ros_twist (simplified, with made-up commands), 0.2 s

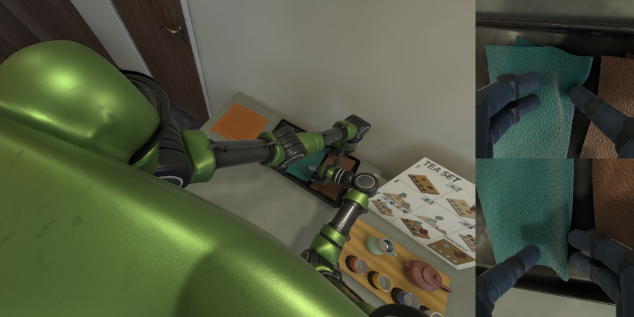R 502 -89 50, 10 34 -93, 1 -94 -34, 25, tips 0 -22 145, 12 20 146, -12 20 147. L 676 -87 50, 10 34 -93, 1 -94 -34, 25, tips 0 22 146, 12 -20 146, -12 -21 147. Base. Head 37 65. Camera 83 35 807, 33 25 -91, 61 -80 0

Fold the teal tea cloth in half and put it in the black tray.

right_twist: {linear: {x: 0.002, y: -0.003, z: 0.020}, angular: {x: 0.00, y: 0.00, z: 0.00}}
right_gripper: {position: 0.039}
right_thumb: {thumb_x: 0.000, thumb_y: -0.025, thumb_z: -0.001}
right_index: {index_x: 0.000, index_y: 0.026, index_z: -0.001}
right_middle: {middle_x: 0.000, middle_y: 0.020, middle_z: -0.001}
left_twist: {linear: {x: -0.002, y: -0.002, z: 0.020}, angular: {x: 0.00, y: 0.00, z: 0.00}}
left_gripper: {position: 0.039}
left_thumb: {thumb_x: 0.000, thumb_y: 0.028, thumb_z: 0.002}
left_index: {index_x: 0.000, index_y: -0.025, index_z: -0.001}
left_middle: {middle_x: 0.000, middle_y: -0.025, middle_z: -0.001}
cmd_vel: {linear: {x: 0.000, y: 0.000}, angular: {z: 0.00}}
head: {pan: 0.00, tilt: 0.00}
